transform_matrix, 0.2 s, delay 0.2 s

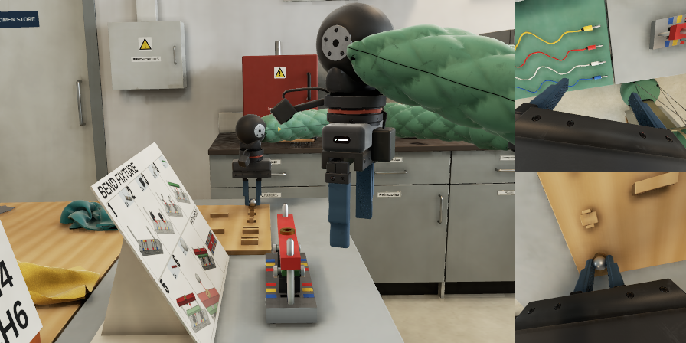R 793 -435 33, 0 0 -100, 100 -3 0, 22. L 678 451 233, 0 0 -100, -42 -91 0, 110. Camera 802 1063 420, -2 -98 -20, -100 2 -2
right matrix: 0.035 0.999 -0.002 0.793 0.999 -0.035 0.000 -0.435 0.000 -0.002 -1.000 0.033; gripper: 0.022
left matrix: 0.908 -0.420 -0.002 0.678 -0.420 -0.908 0.001 0.451 -0.002 0.000 -1.000 0.233; gripper: 0.110

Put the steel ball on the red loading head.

right matrix: 0.034 0.999 -0.002 0.794 0.999 -0.034 0.000 -0.434 0.000 -0.002 -1.000 0.055; gripper: 0.000
left matrix: 0.908 -0.420 -0.002 0.678 -0.420 -0.908 0.000 0.451 -0.002 0.001 -1.000 0.233
